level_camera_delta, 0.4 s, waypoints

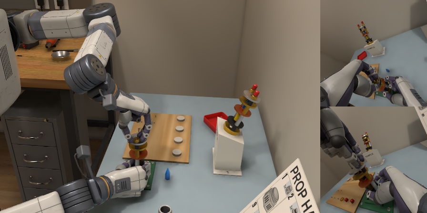R -57 611 744, 15 36 92, 99 -12 -12, 7, tips 22 31 124, 17 63 125, 6 43 72, -10 40 64, -21 39 58. L -59 509 731, 2 100 1, -89 2 -45, 13, tips 14 -32 125, 24 -61 125, 6 -60 125, -11 -43 56, -22 -42 51. Base. Camera 1475, 0 50 87, 100 -1 0

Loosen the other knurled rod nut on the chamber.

R500513501498500502501t493499500i498500500m500500500r500500500l500500499 L501501501501586501502t500501500i500500500m500497500r500502505l500501503 B500500500
